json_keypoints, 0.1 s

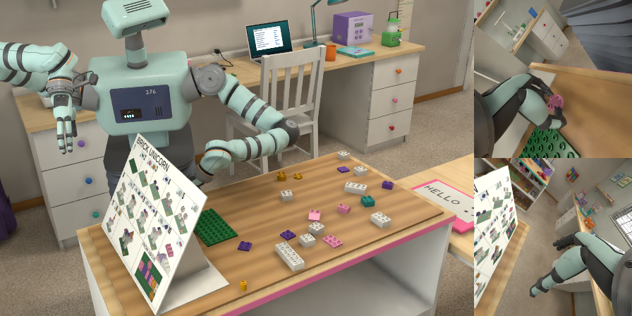R 516 -153 332, 3 0 -100, 100 0 3, 81, tips 13 -10 103, 18 89 104, 3 89 105. L 385 116 25, -1 -2 -100, 5 100 -2, 15, tips 14 -20 91, 14 -59 93, 5 -37 58. Base. Camera 1622 111 797, -89 12 -45, 15 99 -4
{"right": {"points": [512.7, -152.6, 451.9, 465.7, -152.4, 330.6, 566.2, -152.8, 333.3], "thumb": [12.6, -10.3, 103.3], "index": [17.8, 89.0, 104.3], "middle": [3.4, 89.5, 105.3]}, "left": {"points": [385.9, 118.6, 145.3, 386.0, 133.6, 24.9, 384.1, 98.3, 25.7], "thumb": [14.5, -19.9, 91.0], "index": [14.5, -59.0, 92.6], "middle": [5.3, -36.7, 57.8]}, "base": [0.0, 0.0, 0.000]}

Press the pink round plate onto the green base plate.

{"right": {"points": [512.6, -152.6, 452.0, 465.6, -152.4, 330.7, 566.2, -152.8, 333.5], "thumb": [12.6, -10.2, 103.3]}, "left": {"points": [392.3, 125.0, 166.1, 392.2, 132.6, 45.9, 390.7, 112.0, 46.4], "thumb": [14.4, -23.3, 88.9], "index": [15.4, -51.6, 90.1], "middle": [5.3, -36.7, 55.3]}}
